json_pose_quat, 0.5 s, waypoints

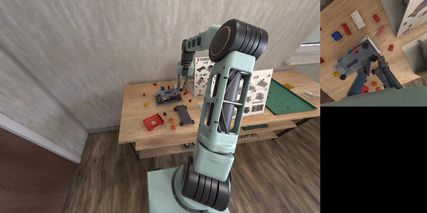R 592 -114 118, 0 0 -100, -25 -97 0, 23. Base. Head -8 48. Camera -2 124 605, 66 -9 -74, -14 -99 0
{"arm": {"position": [0.592, -0.114, 0.118], "rotation": [0.001, -0.992, 0.126, -0.002], "gripper": 0.023}, "base": [0.000, 0.000, 0.000], "head": [-0.138, 0.836]}

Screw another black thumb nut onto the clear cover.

{"arm": {"position": [0.592, -0.115, 0.109], "gripper": 0.010}, "head": [-0.136, 0.834]}
